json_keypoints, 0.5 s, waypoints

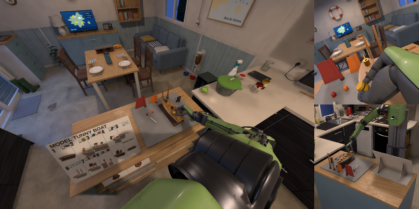R 419 -455 140, 57 62 -54, 78 -61 13, 8, tips 15 29 124, 16 59 126, 7 45 63, -10 43 56. Base. Head -37 49. Camera 112 -47 794, 53 -39 -75, -60 -80 0
{"arm": {"points": [350.7, -529.4, 204.9, 408.3, -446.5, 138.4, 430.5, -463.8, 142.1], "thumb": [15.0, 28.8, 124.5], "index": [15.5, 59.1, 126.1], "middle": [6.5, 45.2, 62.6], "ring": [-10.1, 42.6, 56.0]}, "base": [0.0, 0.0, 0.000], "head": [-0.643, 0.852]}

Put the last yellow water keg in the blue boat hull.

{"arm": {"points": [304.7, -583.1, 176.8, 371.9, -488.2, 145.6, 387.1, -501.1, 145.4], "thumb": [16.0, 39.1, 121.6], "index": [17.6, 50.1, 122.6], "ring": [-10.0, 42.6, 56.0]}, "head": [-0.641, 0.853]}
